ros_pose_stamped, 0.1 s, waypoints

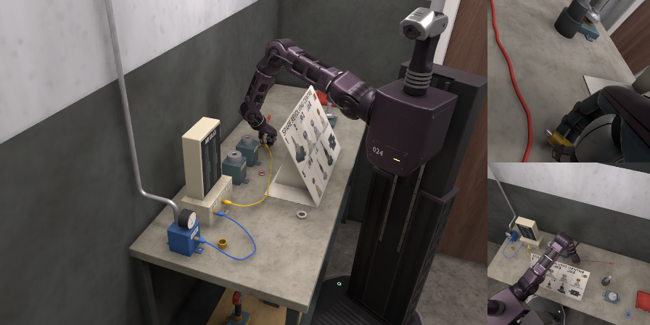R 65 -560 26, 3 -6 -100, -97 26 -5, 8, tips 13 30 104, 20 51 105, 5 51 105, -8 35 48, -18 34 43. Base. Camera 1087 481 878, -55 -63 -54, -76 65 1
pose: {position: {x: 0.0645, y: -0.5601, z: 0.0264}, orientation: {x: 0.608, y: -0.793, z: 0.035, w: 0.007}}
gripper: {position: 0.0082}
thumb: {thumb_x: 0.0131, thumb_y: 0.0300, thumb_z: 0.1040}
index: {index_x: 0.0199, index_y: 0.0510, index_z: 0.1052}
middle: {middle_x: 0.0050, middle_y: 0.0507, middle_z: 0.1050}
ring: {ring_x: -0.0080, ring_y: 0.0346, ring_z: 0.0479}
little: {little_x: -0.0180, little_y: 0.0342, little_z: 0.0429}
base: {forward: 0.0000, left: 0.0000, turn_left: 0.000}

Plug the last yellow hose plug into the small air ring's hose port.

pose: {position: {x: 0.0567, y: -0.5504, z: 0.0106}, orientation: {x: 0.610, y: -0.792, z: 0.030, w: 0.009}}
gripper: {position: 0.0000}
thumb: {thumb_x: 0.0149, thumb_y: 0.0467, thumb_z: 0.0974}
index: {index_x: 0.0186, index_y: 0.0429, index_z: 0.1023}
middle: {middle_x: 0.0046, middle_y: 0.0431, middle_z: 0.1015}
ring: {ring_x: -0.0081, ring_y: 0.0347, ring_z: 0.0478}
little: {little_x: -0.0178, little_y: 0.0343, little_z: 0.0427}
base: {forward: 0.0001, left: 0.0003, turn_left: -0.001}
